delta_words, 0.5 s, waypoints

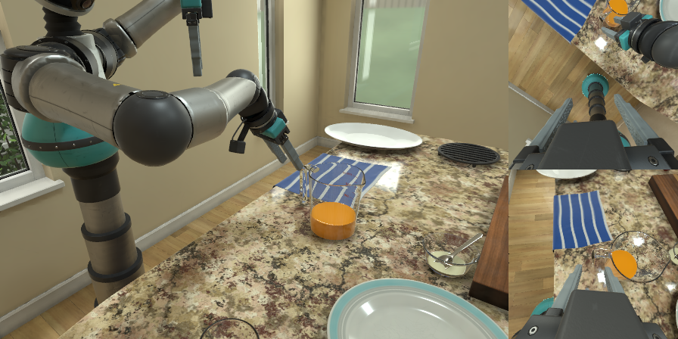R 70 330 749, 43 82 37, 64 2 -77, 42. L -128 123 806, 0 100 0, 12 0 -99, 80. Camera 488, -1 42 91, 100 3 0

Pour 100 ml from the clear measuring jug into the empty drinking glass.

R right 9 down 32 away 8 tipaway 0 close 10
